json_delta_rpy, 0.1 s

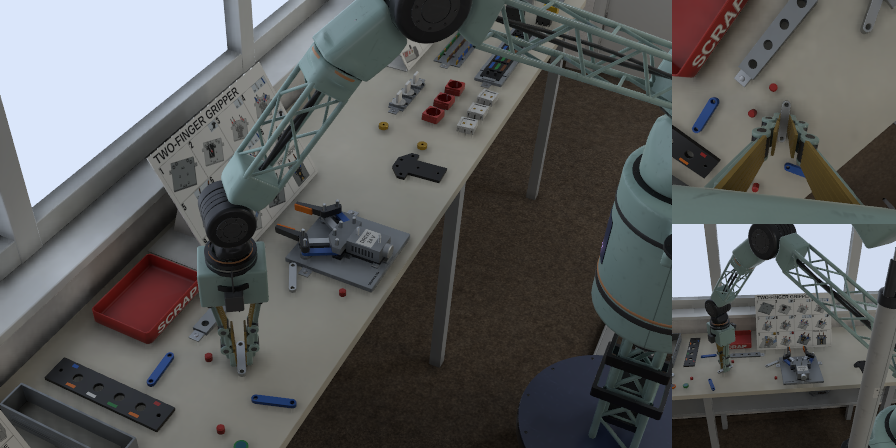R 675 626 825, 0 0 -100, -83 -56 0, 15. Base. Camera -1 1554 2105, 35 -68 -65, -89 -46 0

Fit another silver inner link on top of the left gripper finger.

{"arm": {"position": {"x": 0.0, "y": 0.0, "z": 5.8}, "grip": 0.00}}
